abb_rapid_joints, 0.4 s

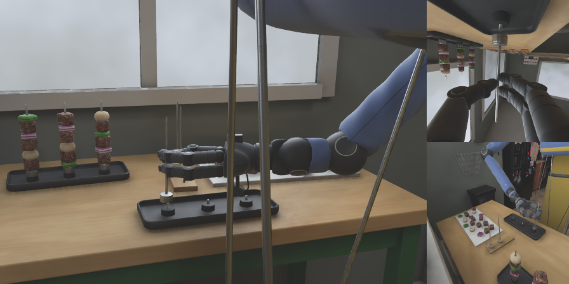R joints 53 38 -121 99 42 8 -37, 624 71 130, 42 90 -5, -91 42 0, 0, tips 0 -12 176, 15 10 178, -15 10 178. Torso joints 944. Camera -246 346 414, 89 -38 -26, -39 -92 2
MoveAbsJ [53.1,37.5,-120.7,98.8,42.0,8.3,-36.8], vmax, fine, tool0;
g_MoveTo 0.0;
Set_thumb [0.0,-11.8,176.2];
Set_index [15.2,10.4,177.9];
Set_middle [-15.2,10.4,177.8];
Set_torso [943.7];

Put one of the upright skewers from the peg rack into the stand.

MoveAbsJ [53.0,37.5,-120.6,98.8,41.6,8.1,-36.8], vmax, fine, tool0;
g_MoveTo 0.4;
Set_thumb [0.0,-5.2,173.4];
Set_index [15.2,5.8,176.3];
Set_middle [-15.2,5.1,175.9];
Set_torso [944.7];
